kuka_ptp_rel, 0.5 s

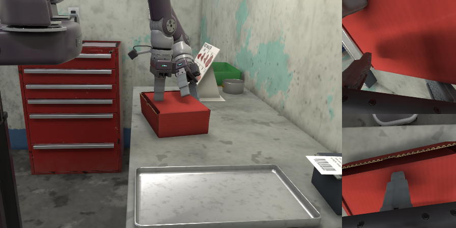R joints -31 55 2 108 1 18 29, 382 4 88, -5 -2 -100, -2 100 -2, 0. L joints -4 46 54 50 66 48 -86, 492 5 78, 1 -68 -73, 59 60 -54, 94. Torso joints 873. Base. Camera 176 -943 358, 24 92 -32, 97 -24 3

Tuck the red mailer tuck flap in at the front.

R: PTP_REL {A1 -8.65, A2 -11.97, A3 13.74, A4 5.64, A5 -32.63, A6 -12.02, A7 41.09}
L: PTP_REL {A1 0.04, A2 0.28, A3 -0.22, A4 -0.18, A5 -0.15, A6 0.07, A7 0.17}
L: GRIP(93.6)
